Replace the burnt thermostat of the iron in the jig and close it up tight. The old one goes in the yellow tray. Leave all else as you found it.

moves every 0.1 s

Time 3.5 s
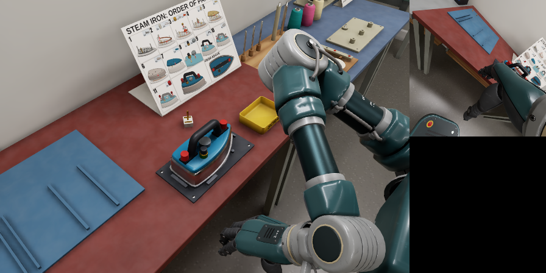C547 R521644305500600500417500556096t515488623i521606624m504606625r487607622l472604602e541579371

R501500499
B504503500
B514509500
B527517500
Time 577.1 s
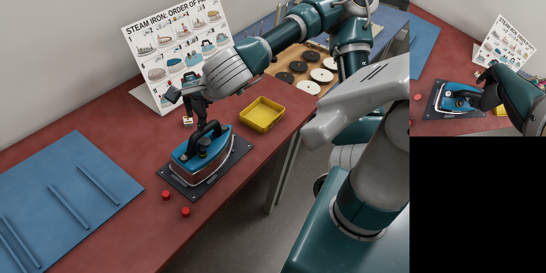C547 R495629387499600500450500587025t515519625i515574625m507544574r490540566l478539560e576571412

R508501508500482500500
R508504508500484500500
R508505509500487500500
R507506507500490500500
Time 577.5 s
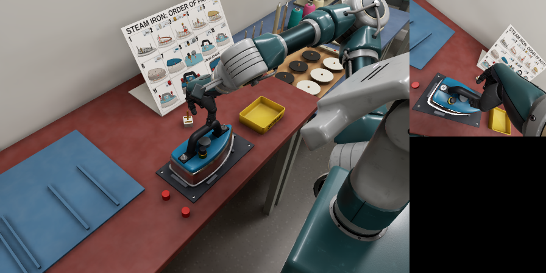C547 R498630392500600500431500572025t515519625i515574625m507544574r490540566l478539560e587580417

R505507504500493500500
R502505501
hold
R500499499
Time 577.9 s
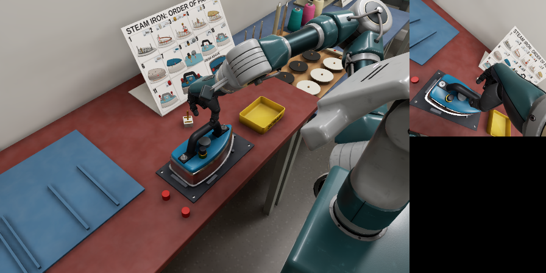C547 R499632393500600500426500568025t515519625i515574625m507544574r490540566l478539560e590584418

hold
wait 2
Rt500499500i501502500
Rt500492501i501510501m499500511
Rt500481501i503520501m498511532
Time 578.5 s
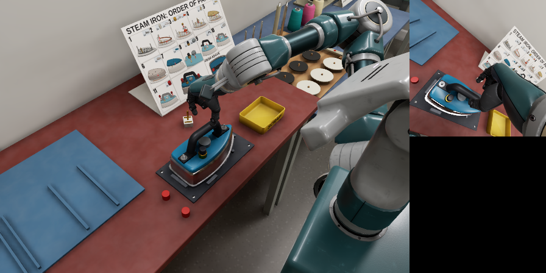C547 R500632393500600500426500568033t515514625i516581626m506543582r490540566l478539560e591584418

Rt500474499i507526499m499541546
Rt500477497i506518498m501555536
Ri505511498m502544517
Rm501526502
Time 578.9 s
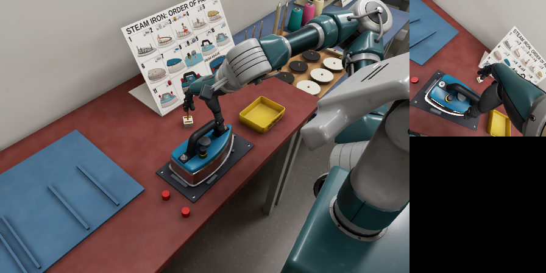C547 R500632393500600500427500568096t515489623i523605624m506599626r490540566l478539560e591584418

hold
hold
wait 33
Rt500505501i500496501m500499500
R501501499t500512501i500490501m500493500
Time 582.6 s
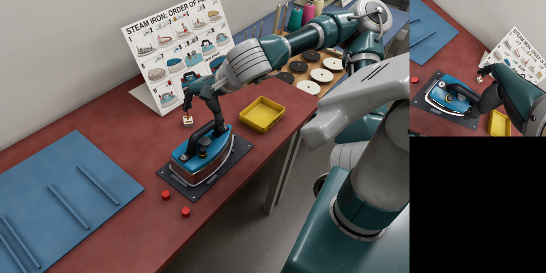C547 R500632393500600500427500568096t515491624i523603625m506605625r490540566l478539560e591584418

R501504499t500516501i500486501m500488500
R501505498t500513500i500488500m500488500
R500505498501501500500t500513500i500489500m500488500
R501505498t500513500i500489500m500488500
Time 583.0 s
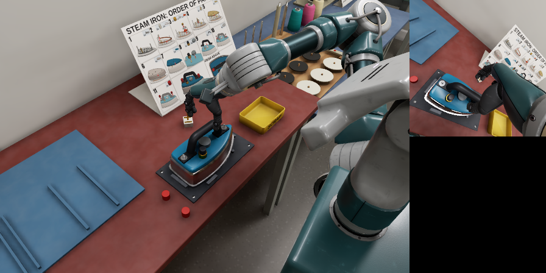C547 R500634393500600500427500568064t515509624i523586626m506589625r490540566l478539560e590585418

R501506498500501500500t500507500i500489500m500488500
R501505498t500504500i500496500m500494500
R500505499500501500500t500502500i500497500m500495500
R500505499t500501500m500499500
